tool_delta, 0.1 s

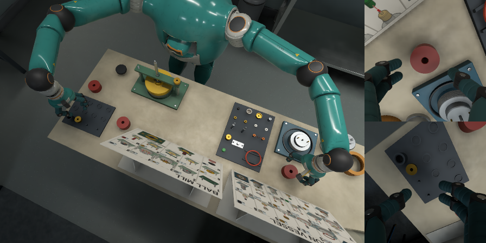R -441 793 339, 0 100 0, 78 0 62, 43, tips 0 -31 145, 12 29 146, -12 29 147. L 466 852 101, 0 100 0, -51 0 86, 73, tips 0 45 145, 12 -45 146, -12 -45 146. Base. Camera 917, 0 94 34, 100 0 0

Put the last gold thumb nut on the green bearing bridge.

R516481524500500501499t500500500i500500500m500500500 L500500500500500500501t500500500i500500500m500500500 B500500500
